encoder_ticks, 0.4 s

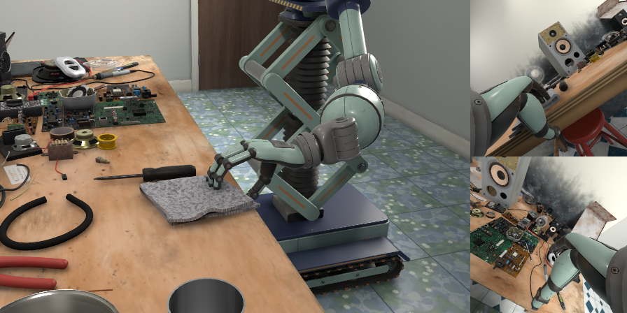R joints 97 16 -77 107 -117 102 -95, 506 30 278, 0 0 -100, 100 0 0, 96, tips 15 -12 123, 21 106 124, 4 106 125, -13 107 122. L joints 8 41 43 53 98 -56 -83, 489 711 -4, 64 0 -77, -77 4 -64, 61, tips 15 -11 124, 21 -87 125, 4 -87 126, -13 -85 121. Torso joints 286. Camera 721 1451 404, -28 -87 -41, -95 30 2
3153,2225,1175,3270,713,3209,972,96,15,-12,123,21,106,124,4,106,125,-13,107,122,2136,2517,2532,2654,3164,1416,1101,61,15,-11,124,21,-87,125,4,-87,126,-13,-85,121,286

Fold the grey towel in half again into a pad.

3153,2224,1175,3269,713,3209,972,96,15,-12,123,21,106,124,4,106,125,-13,107,122,2121,2518,2538,2669,3161,1415,1116,49,15,-17,124,21,-80,125,4,-80,125,-13,-77,122,286
